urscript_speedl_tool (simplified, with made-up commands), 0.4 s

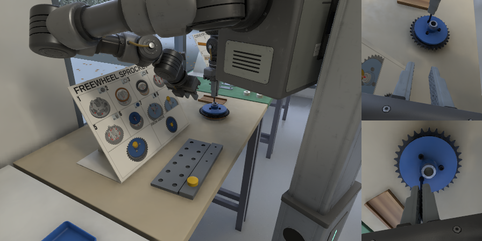R 150 384 1016, 0 100 1, -74 0 -67, 5. L 40 328 849, 37 71 61, 86 0 -52, 24. Base. Camera 1358, 0 45 89, 100 0 0

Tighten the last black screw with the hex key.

right: speedl(in_tool([0.000, -0.001, 0.001, 0.03, 0.01, 2.06]), a=5)
right: rq_move(254)
left: speedl(in_tool([0.000, 0.000, 0.000, 0.00, 0.00, 0.00]), a=5)
left: rq_move(198)
set_base([0.000, 0.000, 0.000])
